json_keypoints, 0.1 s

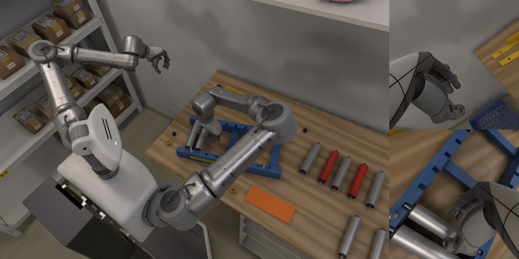R 487 -18 77, -17 50 -85, 28 -80 -53, 41, tips 14 22 134, 25 79 135, 7 80 135, -11 43 71. L 621 323 222, 0 0 -100, -100 0 0, 30, tips 15 -27 134, 26 -74 135, 7 -74 135, -11 -43 71. Base. Camera -41 -505 1103, 41 43 -80, 59 -80 -12
{"right": {"points": [507.2, -78.4, 178.4, 478.4, 6.5, 92.9, 495.3, -42.6, 60.4], "thumb": [13.9, 22.0, 134.0], "index": [25.5, 79.3, 135.4], "middle": [6.5, 79.6, 135.2], "ring": [-10.9, 43.5, 71.1]}, "left": {"points": [620.6, 323.3, 341.9, 595.5, 323.5, 221.9, 645.9, 323.4, 221.9], "thumb": [14.7, -27.4, 134.4], "index": [25.6, -74.1, 135.3], "middle": [6.7, -73.9, 135.0], "ring": [-10.7, -43.2, 71.3]}, "base": [0.0, 0.0, 0.000]}

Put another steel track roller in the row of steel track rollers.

{"right": {"points": [504.5, -70.5, 166.4, 475.7, 14.6, 81.1, 492.6, -34.9, 48.3], "thumb": [13.9, 21.8, 134.0], "index": [25.9, 79.0, 135.4], "middle": [7.0, 80.1, 135.3], "ring": [-10.9, 43.3, 70.5]}, "left": {"points": [620.8, 323.3, 341.7, 595.4, 323.6, 221.7, 646.3, 323.4, 221.7], "thumb": [14.5, -27.3, 133.7], "middle": [6.7, -74.2, 134.9], "ring": [-10.7, -43.7, 70.6]}}
